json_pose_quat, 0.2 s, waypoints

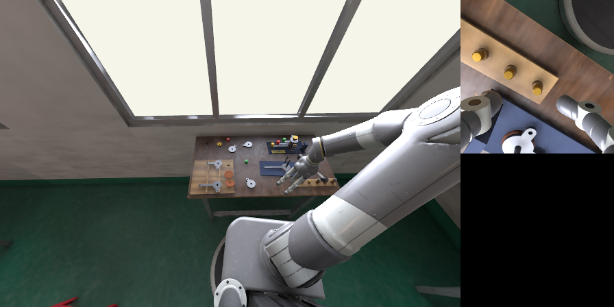R 443 -173 827, 0 1 -100, -59 80 0, 59, tips 0 -51 176, 30 120 161, 0 31 178, -30 119 162. Base. Camera 13 164 1596, 59 6 -81, 10 -100 0
{"arm": {"position": [0.443, -0.173, 0.827], "rotation": [0.001, -0.313, 0.950, 0.002], "gripper": 0.059, "thumb": [0.000, -0.051, 0.176], "index": [0.030, 0.120, 0.161], "middle": [0.000, 0.031, 0.178], "ring": [-0.030, 0.119, 0.162]}, "base": [0.000, 0.000, 0.000]}

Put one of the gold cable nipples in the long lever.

{"arm": {"position": [0.443, -0.173, 0.823], "rotation": [0.001, -0.309, 0.951, 0.001], "gripper": 0.039, "thumb": [0.000, -0.039, 0.176], "index": [0.030, 0.124, 0.157], "middle": [0.000, 0.024, 0.178], "ring": [-0.030, 0.124, 0.156]}, "base": [0.001, 0.000, -0.001]}
